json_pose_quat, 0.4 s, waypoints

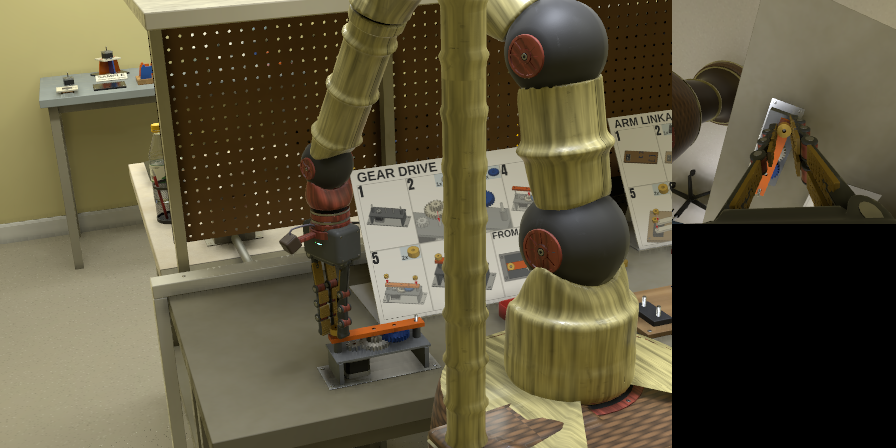R 473 126 100, -1 1 -100, 97 25 -1, 20. Base. Camera -763 663 783, 86 -38 -35, -42 -91 -5
{"arm": {"position": [0.473, 0.126, 0.100], "rotation": [0.007, -0.613, -0.790, 0.002], "gripper": 0.020}, "base": [0.000, 0.000, 0.000]}

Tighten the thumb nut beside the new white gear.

{"arm": {"position": [0.474, 0.125, 0.099], "rotation": [0.000, -0.910, -0.414, 0.006], "gripper": 0.032}}
